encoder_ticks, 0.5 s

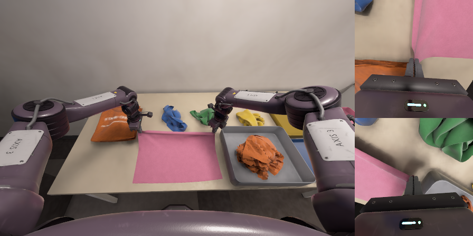R joints 88 24 -126 62 -55 15 -82, 581 -233 94, 0 0 -100, 57 -82 0, 1. L joints 80 29 -107 60 -66 3 33, 578 233 98, 0 0 -100, -100 0 0, 2. Torso joints 846. Base. Head 0 50. Camera 135 0 757, 64 0 -77, 0 -100 0
3048,2327,612,2752,1420,2216,1116,1,2954,2373,833,2727,1294,2080,2421,2,846,0,0,2048,2048,2618

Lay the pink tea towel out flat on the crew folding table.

3048,2324,610,2752,1417,2213,1117,21,2954,2373,832,2727,1294,2079,2421,0,846,0,0,2048,2048,2618
